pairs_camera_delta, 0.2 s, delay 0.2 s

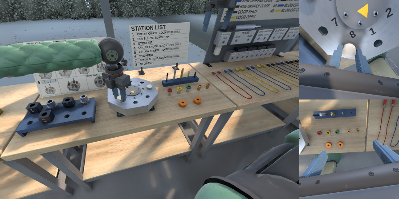R 303 -335 567, 0 76 65, 91 -27 31, 110. L -135 -9 562, -1 76 65, 86 33 -38, 31. Base. Camera 458, 0 -76 -66

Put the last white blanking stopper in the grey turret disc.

R: position x=+0 y=+0 z=+0 | L: position x=+0 y=+7 z=+5 rotation rx=-0.2 ry=+0.1 rz=+0.0 grip=-30 | base forward=+0 left=+0 turn_left=+0.0
